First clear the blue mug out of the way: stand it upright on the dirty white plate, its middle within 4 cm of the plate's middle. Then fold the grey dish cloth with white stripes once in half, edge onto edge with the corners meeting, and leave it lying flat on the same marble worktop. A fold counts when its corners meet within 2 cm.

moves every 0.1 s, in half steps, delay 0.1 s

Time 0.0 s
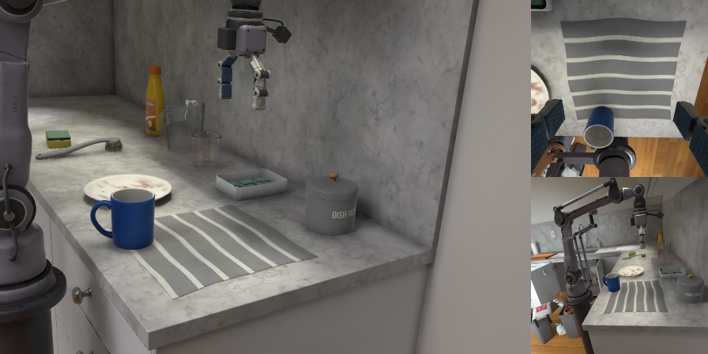C517 R491545504500600499556499417106

hold
R487508495
R466520487
R442534480
R425544473
R415550467
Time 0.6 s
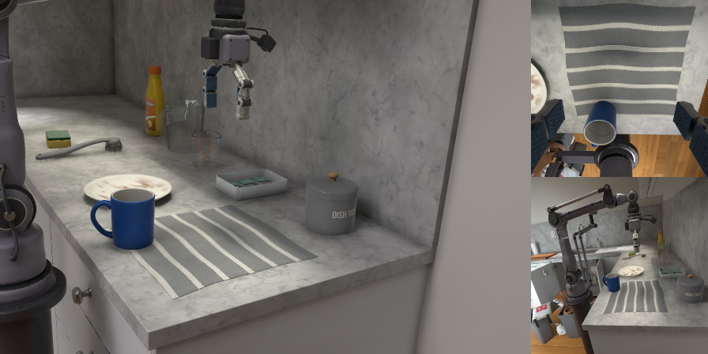C517 R480552500500600499556499417106

R413552466
R413550468
R411550468
R413550468500500502500
R417550469
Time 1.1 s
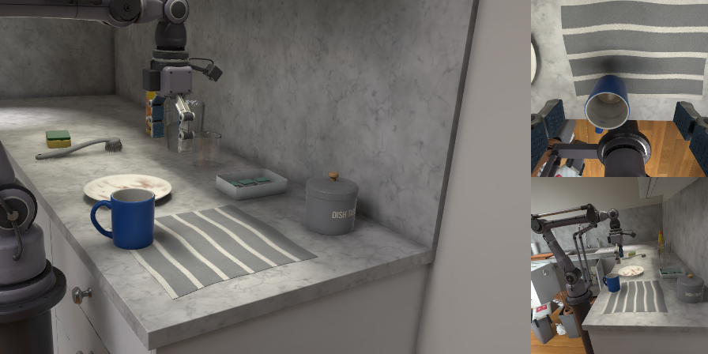C517 R456566491501600500556499417106

R429542473
R446532479
R469518488
hold
hold
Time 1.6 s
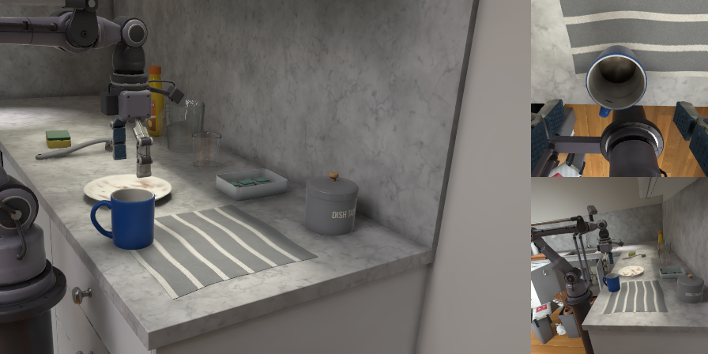C517 R444574486500600500556500417106

hold
hold
R501518504
R503538505
R506556507
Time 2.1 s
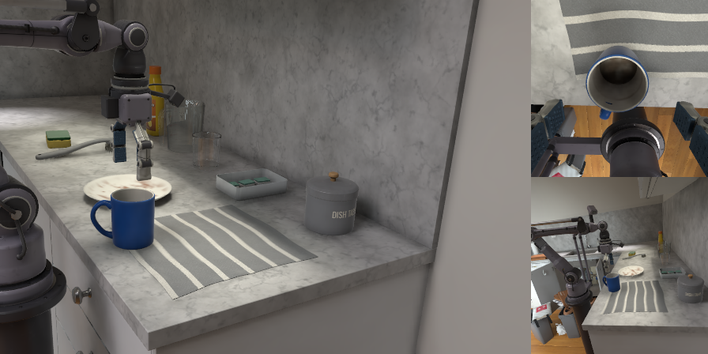C517 R444578487500600500556500417106

R506566509
R503564505
R502554502
R500544500
R500532500
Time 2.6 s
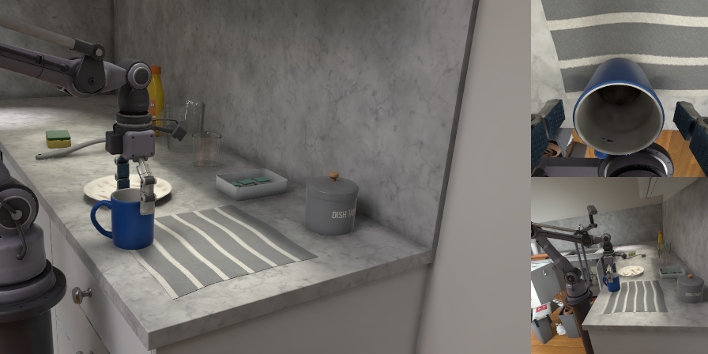C517 R445594488500600500556500417106

R500518500
hold
hold
R500498500502500500460
R500500500502500500460
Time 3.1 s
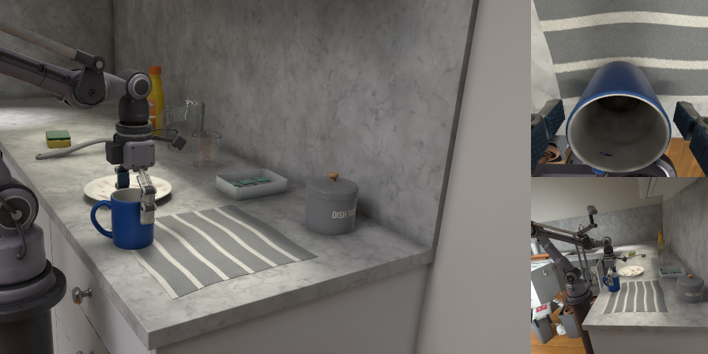C517 R445596488500600500556500417106

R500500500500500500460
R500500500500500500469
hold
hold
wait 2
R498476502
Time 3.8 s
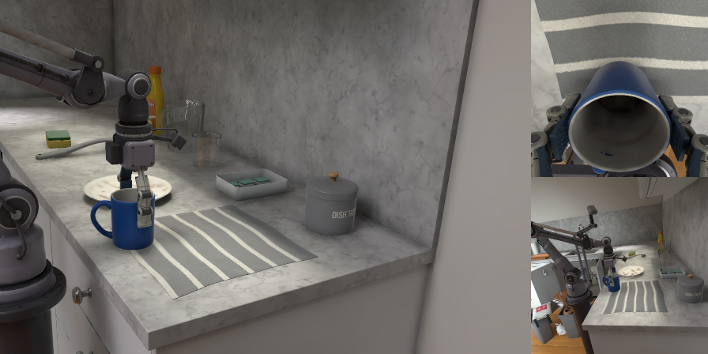C517 R445596488500600501556500417078

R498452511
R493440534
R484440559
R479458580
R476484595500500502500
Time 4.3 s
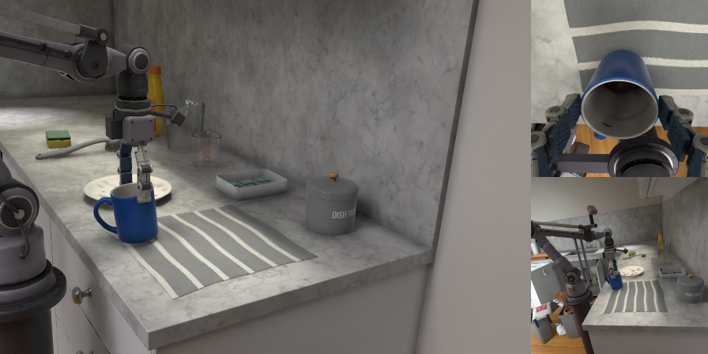C517 R443583497501600500556500417079

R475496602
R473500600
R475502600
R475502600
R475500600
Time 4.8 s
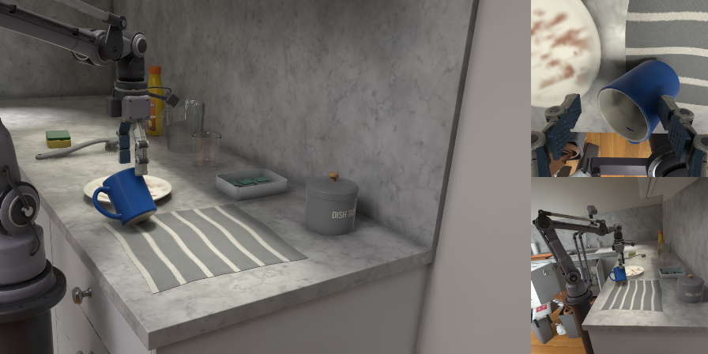C517 R436582525500600499556499417079

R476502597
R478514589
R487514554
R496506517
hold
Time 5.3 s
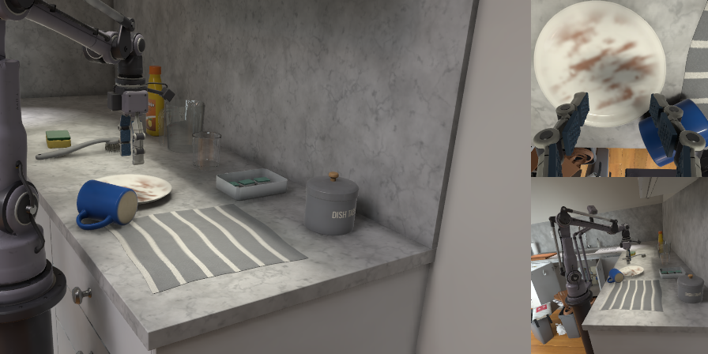C517 R431584545500600500556500417065

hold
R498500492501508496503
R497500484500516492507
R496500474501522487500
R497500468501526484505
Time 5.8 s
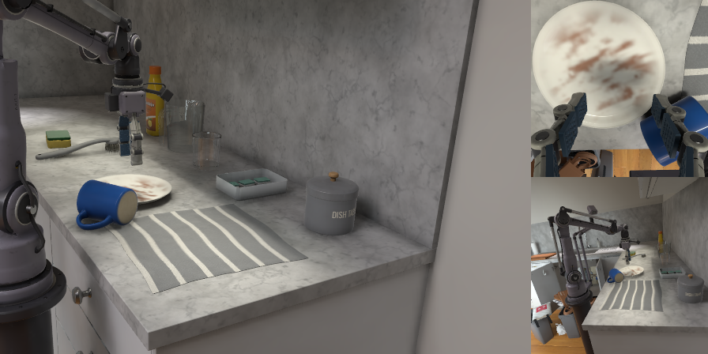C517 R431584544503600500551499414071

R497500466502530481500
R495500466502530481505
R496500464500530482500
R496500464501530484505
R494500464502530483500
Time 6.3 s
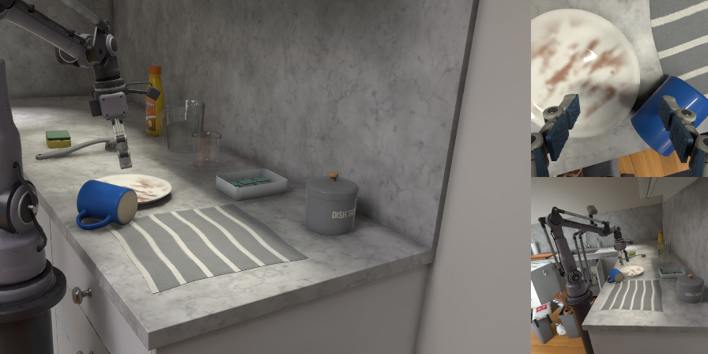C517 R430584533522598498522493403084

R494500464502530481506
R494500464500530482500
R494500464501532484505
R496500462501532484500
R496500464502530481505
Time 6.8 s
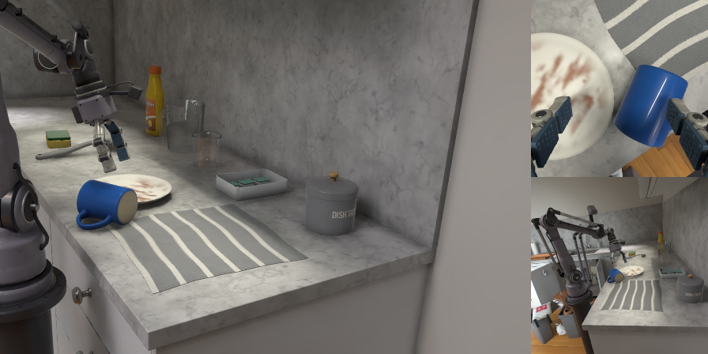C517 R428584525535593492495494400097

R494500464502530481500
R494502464501530484504
R495510468501528484500
R496520474501524485500
R497532484
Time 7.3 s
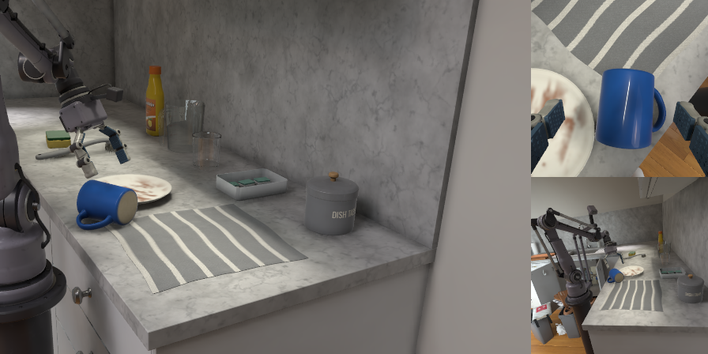C517 R427585515547586482466499406106

R498538492498504498500
R500526498
hold
hold
hold
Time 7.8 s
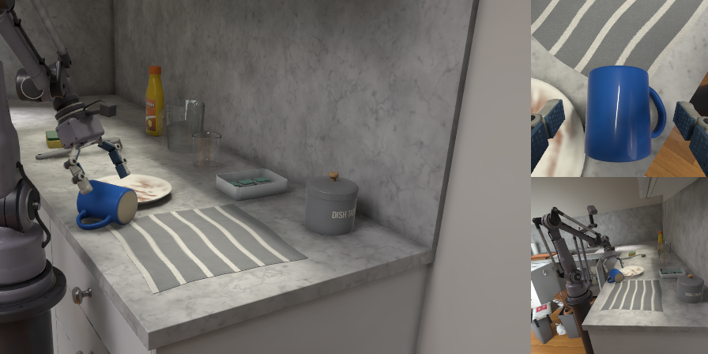C517 R427591513549585479461500408106

R502516500
R504532499
R504536499
R502534500
R500530500
R500524500
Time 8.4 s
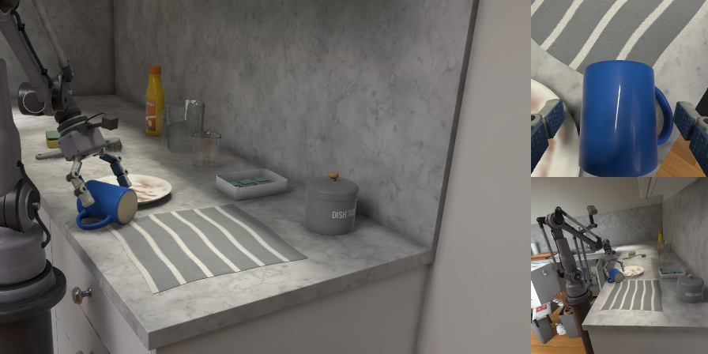C517 R428599513549585479461500408106

R500512500
R500504500
hold
R500500500502500500460
R500500500500500500460
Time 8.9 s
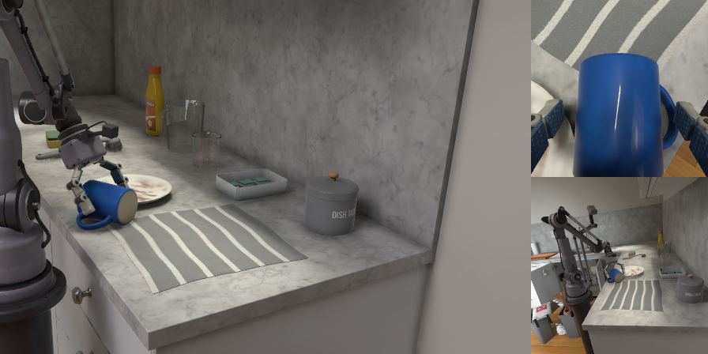C517 R428602513549585479461500408106

R500500500500500500460
hold
hold
R500500500500500500469
hold
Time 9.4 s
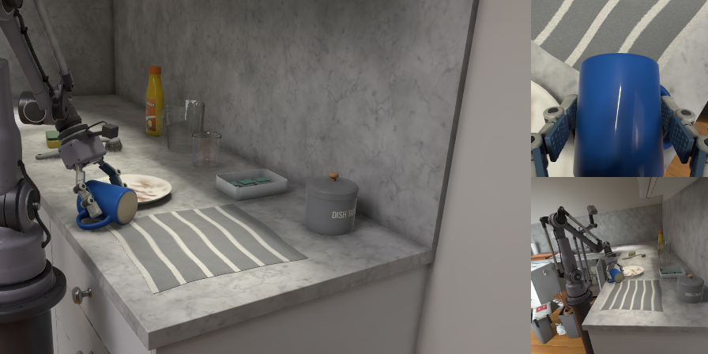C517 R428602513549585479461500408077

hold
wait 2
R501474504504500507500
R500450510505500515500
R502446518509500521500
R502448526511500524500
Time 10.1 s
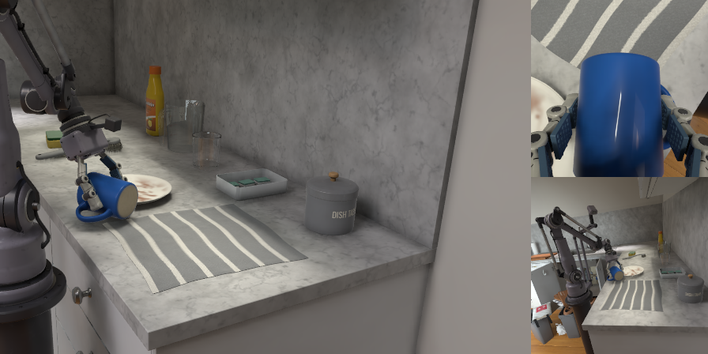C517 R427597514544588481461500408077

R502462528512500528500
R502476528513500532500
R500486529515500532500
R501488531515500532500
R501490533515500533500
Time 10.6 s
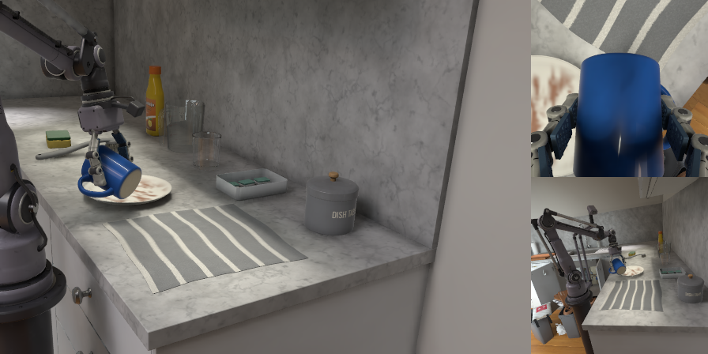C517 R428588522515599494461500408077

R503490534514500534500
R503492534513500532500
R501494533515500532500
R501496531515500533500
R503498532514500534500
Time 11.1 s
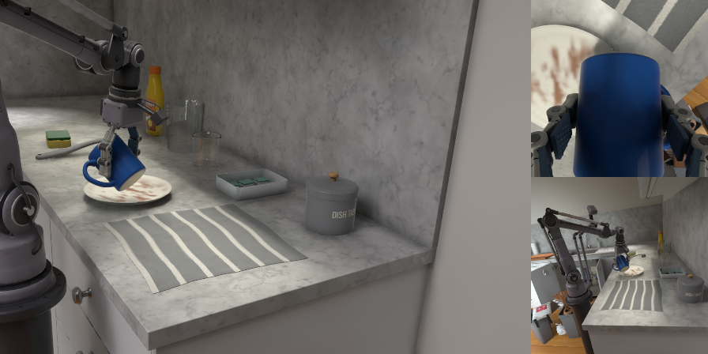C517 R428586531483598508461500408077

R503500532514500534500
R503500532515500533500
R503502532515500532500
R503506532513500532500
R501508531514500534500
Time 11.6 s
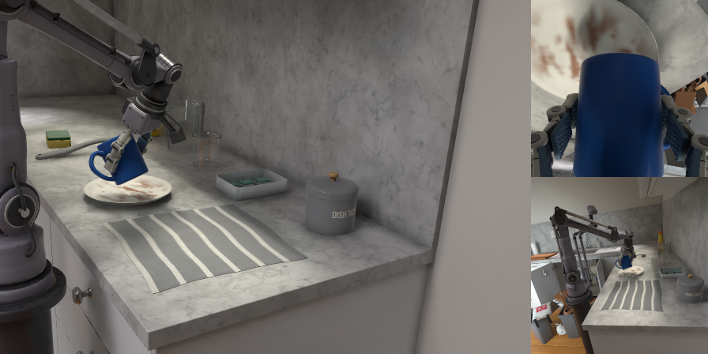C517 R429587540453586520461500408077

R502508530514500534500
R502508530514500534500
R502508530515500533500
R502510526515500530500
R503510524512500526500
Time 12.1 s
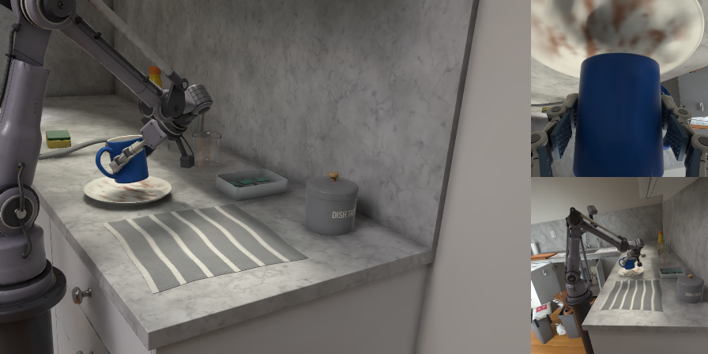C517 R429589548429563531461501408077

R501516516506500519500
R502520508
R500514502500500502500
hold
hold
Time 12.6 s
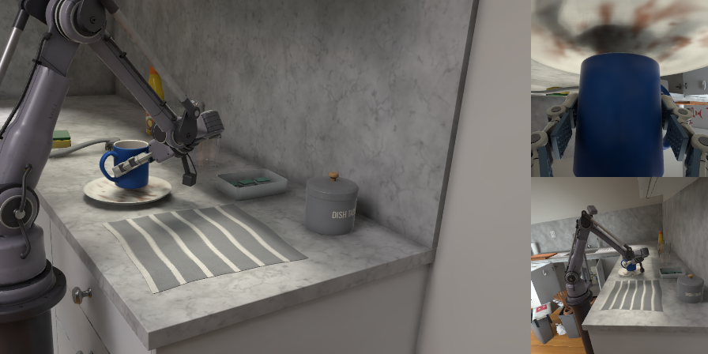C517 R429593551422553533461500408077

hold
R500512500
R500524500
R500522500
R500516500500500500527
hold
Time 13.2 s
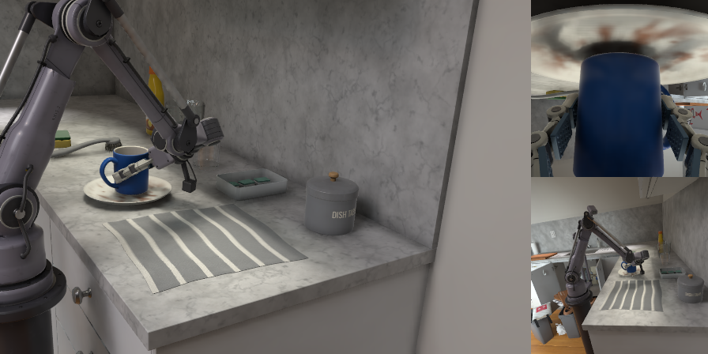C517 R429598551422553533461500408077

hold
R502500500
hold
hold
hold
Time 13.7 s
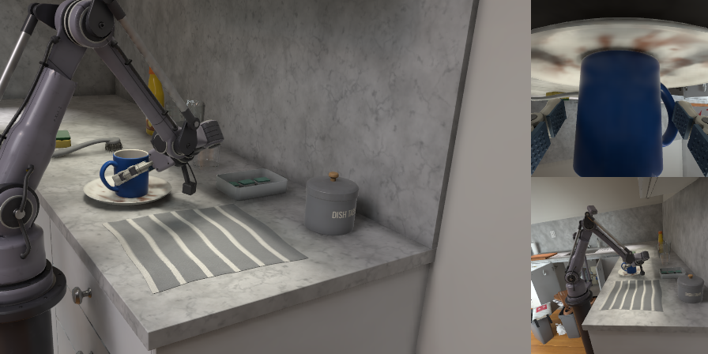C517 R429598551422553533461500408104

hold
R519490492499498496500
R543480482500494492500
R566472475502490489500
R576468473501488487491
R566478482502484481500
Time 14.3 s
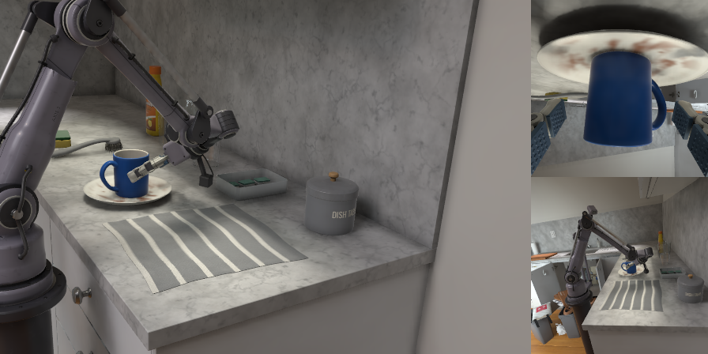C517 R440593547424558530466503406104

R549490489501480475483
R542494495500478471500
R542496497502478473490
R543498499502478473500
R543500499502478471490
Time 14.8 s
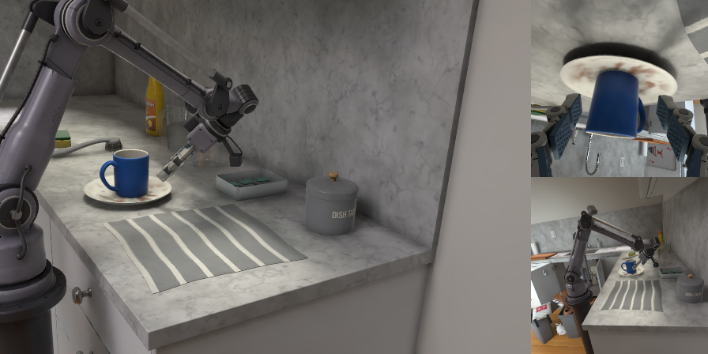C517 R455590545436575516488510401077

R545500498502478471500
R545498498502478473490
R543498501502478473500
R543500501502478473491
R543502499502480473500
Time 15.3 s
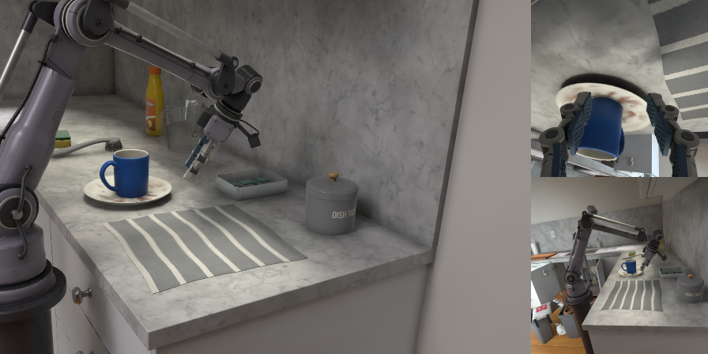C517 R467590544455589506512513402051

R543502499500480471490
R543504499500478471500
R541510499502478473491
R543516499502478473500
R543522501502478473493
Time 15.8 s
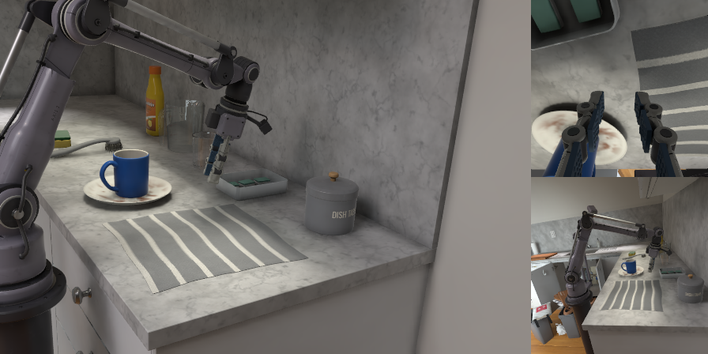C517 R479592544479598500535508407032

R543528501502480473500
R539530500503482475496
R529526500502484479500
R518518500501488485500
R508510500
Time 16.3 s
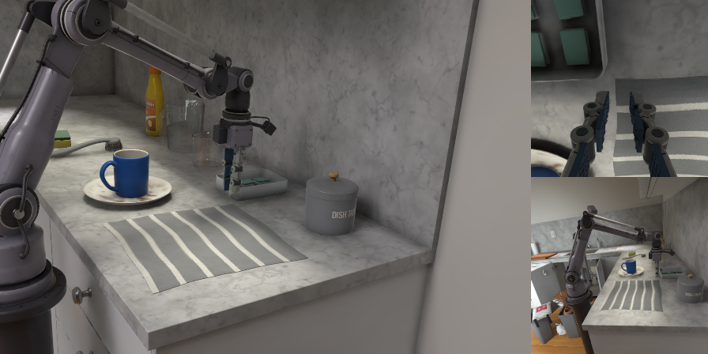C517 R488599544499600500551501414022

hold
hold
hold
R502514502
R505528505
R505528505
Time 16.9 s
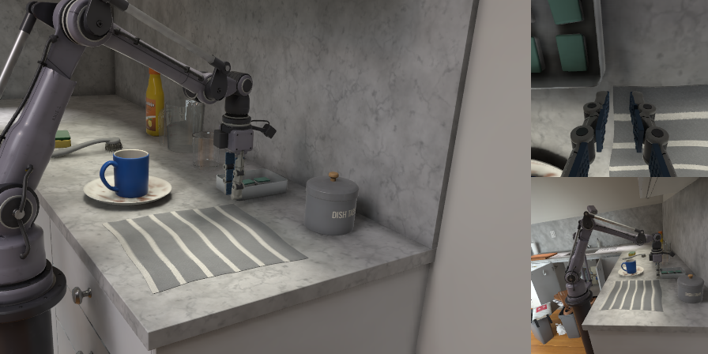C517 R489602545500600500551500414022

R503522503
R502518502
R502516500500500500496
R502510498
R502508498500500500492
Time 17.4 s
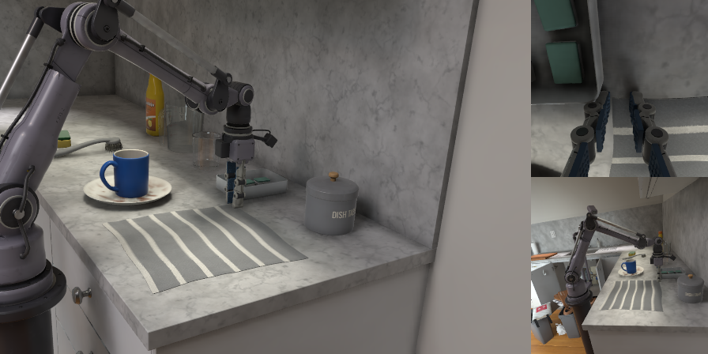C517 R489606545500600500551500414018

R502508498
R502508498502500500493
R503508495502500500493
R503508495
R503508495500500500495
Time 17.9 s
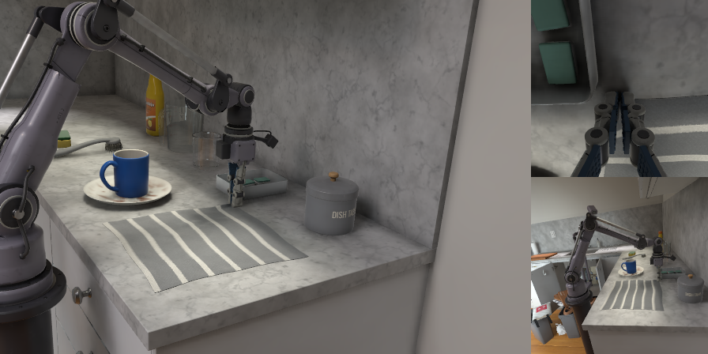C517 R490606544500600500551500414003

R503508495
hold
hold
R496494480502500500500
R489480459
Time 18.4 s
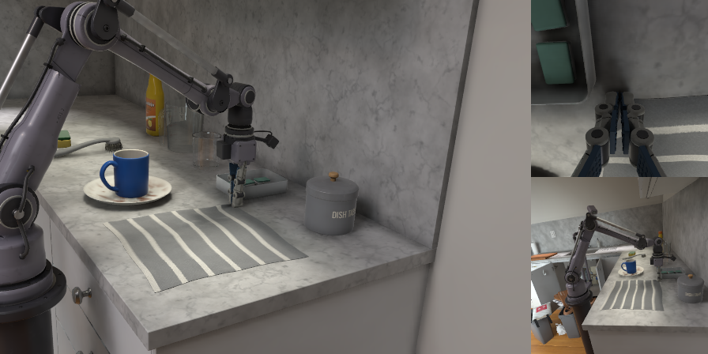C517 R490606542500600500551500414002

R486464444502500502500
R488454433503500503500
R494454424505500503500
R499456422505500503500
R508458423505500503500
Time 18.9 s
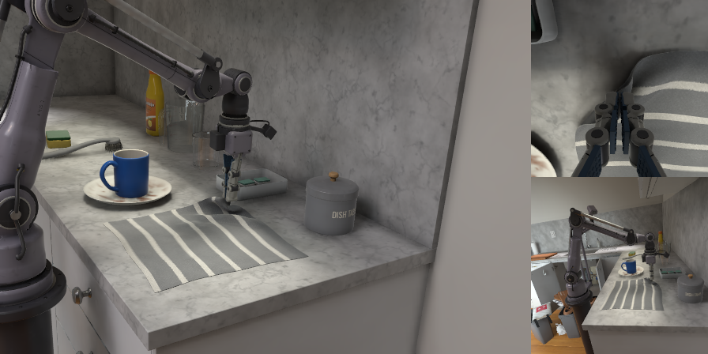C517 R487595523498600504551505414002

R514462421505500503500
R522464424505500505500
R531464426505500503500
R542466431505500503500
R554466439505500503500
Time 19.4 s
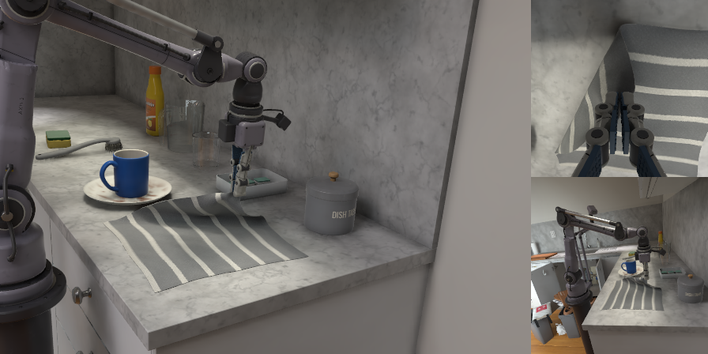C517 R495585503494599510551511415002

R566468453505500503500
R574470465504500501500
R578474475502500502500
R576478481502500502500
R561482489502500502500
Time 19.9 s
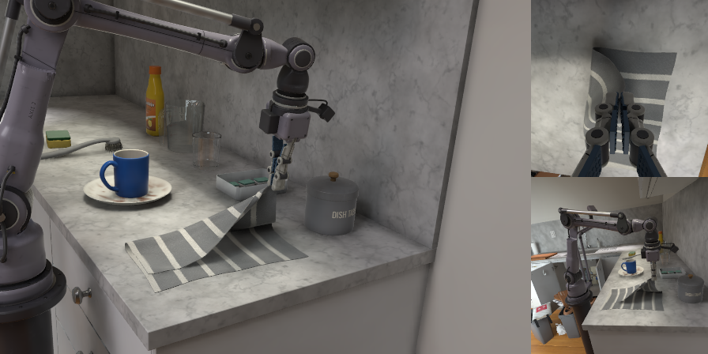C517 R514576494491599514550516415002

R543488493
R524494497502500500500
R508498498
hold
hold
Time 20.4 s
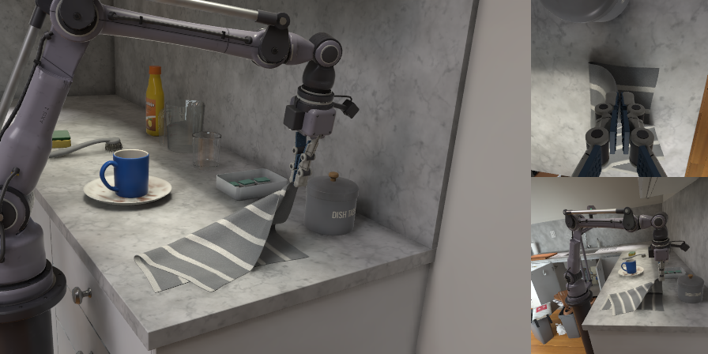C517 R520575492491598515550518415002

hold
hold
R503514495509500504500
R506526490519500510500
R510534488524500515500
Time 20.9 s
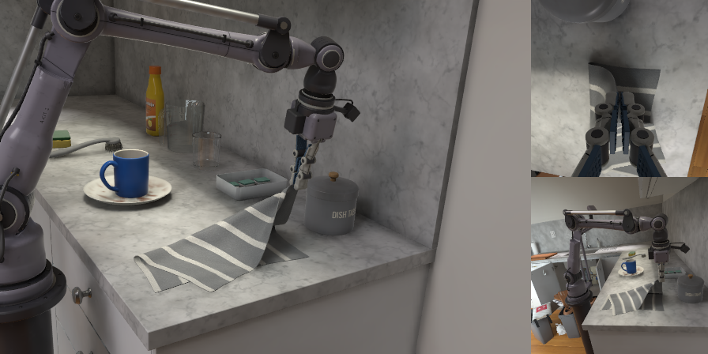C517 R521577492489597519550522416002

R511540485526498517500
R513546483529498518500
R514550479526498517500
R517558474521500514500
R519562473519500510500
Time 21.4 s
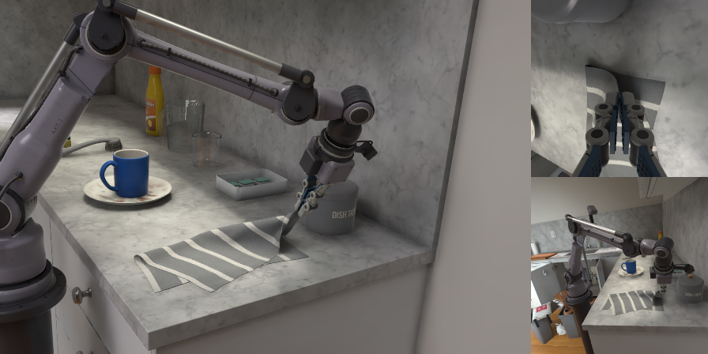C517 R525591487474586544545551426002

R517554476514500509500
R512538481510500506500
R508522488
hold
hold
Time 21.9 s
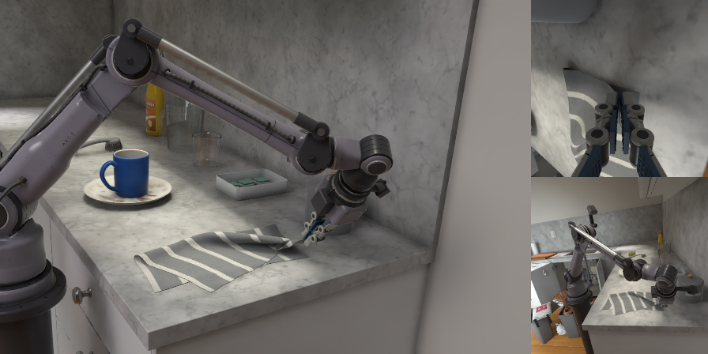C517 R527600482470581550542559431002

hold
hold
R502510500
R504518499
R503522497
R503518497500500500513
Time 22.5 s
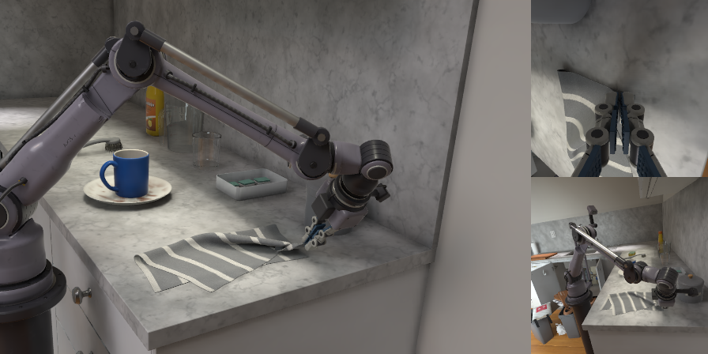C517 R528603482470581550542559431002

R503508497
R502496500500500500513
hold
hold
hold
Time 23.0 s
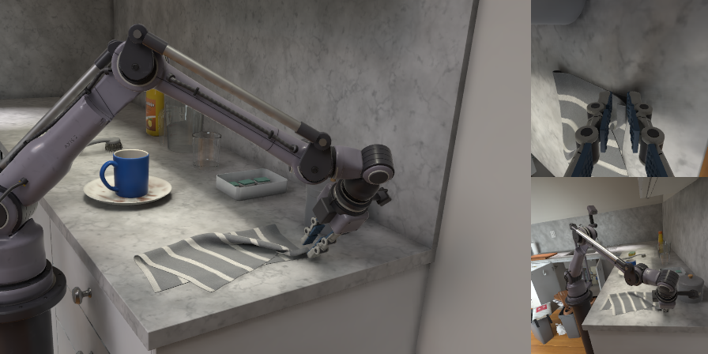C517 R528603482470581550542559431016

R508486488498500498504
R513472477493500497500
R510468481488500492500
R505468493481500490500
R498464498476500485500
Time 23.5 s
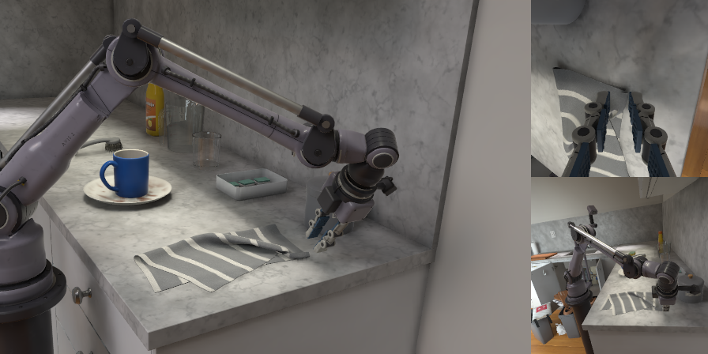C517 R530598478473585545544552427020

R491460496471498482500
R472466484471494482500
R449476470476490483500
R429490456482488485500
R418502444485484487500
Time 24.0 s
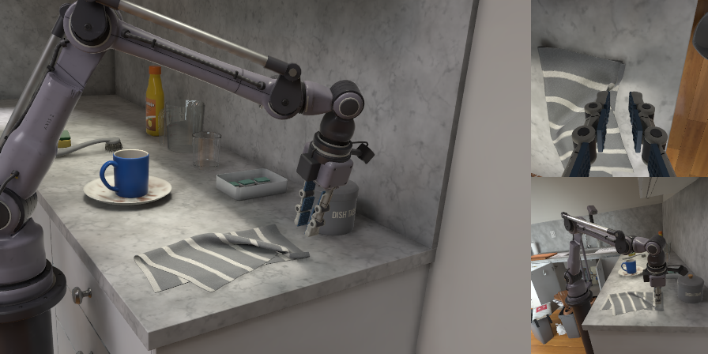C517 R522589474486597522555526421020

R415506439485484489500
R414506441486484491500
R414506441486482491500
R414508441485482489500
R418512444485484489500
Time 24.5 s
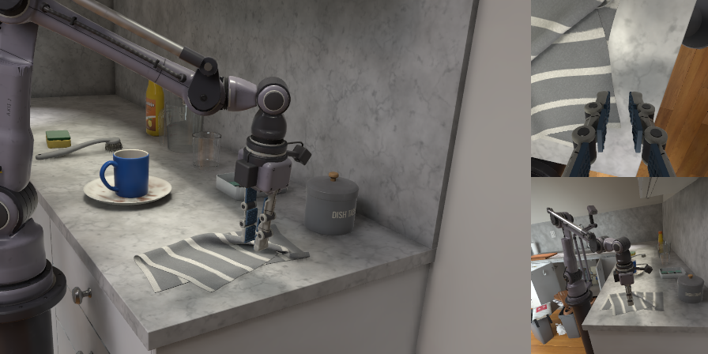C517 R496591456496600506570508429020

R428520450488484490500
R452530467493490495500
R476534485
R493522495498500500500
hold
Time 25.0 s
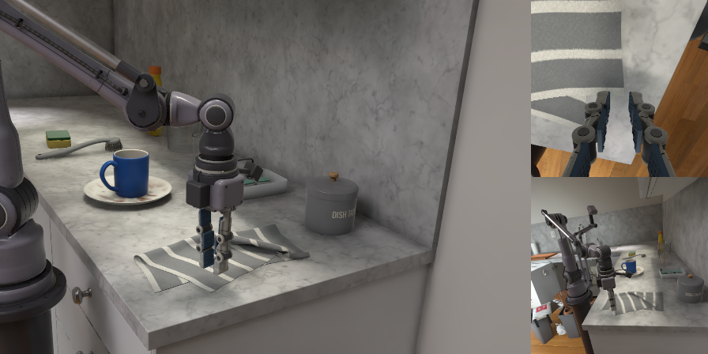C517 R485598448500600500575500434020

hold
hold
hold
R500518502500498500500
R500532502500496500500
R500532502500496500500
